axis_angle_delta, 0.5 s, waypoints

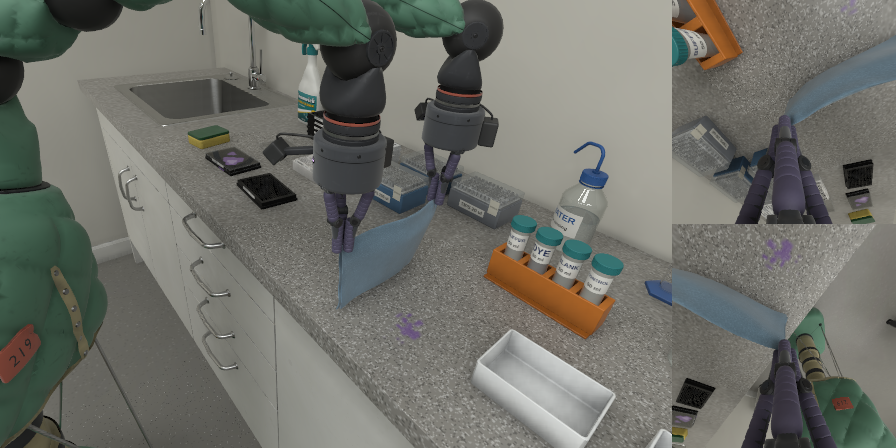R 567 94 1031, 0 0 -100, 34 -94 0, 4. L 707 258 1031, 0 0 -100, -65 -76 0, 4. Camera 593 -351 1335, -7 85 -53, 99 11 6

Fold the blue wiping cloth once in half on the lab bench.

right position: 0.1 0.0 0.0; rotation: -0.92 -0.39 0.04 0.1; gripper: 0.5
left position: 0.0 -0.1 0.0; rotation: -0.83 -0.28 -0.49 0.1; gripper: 0.0
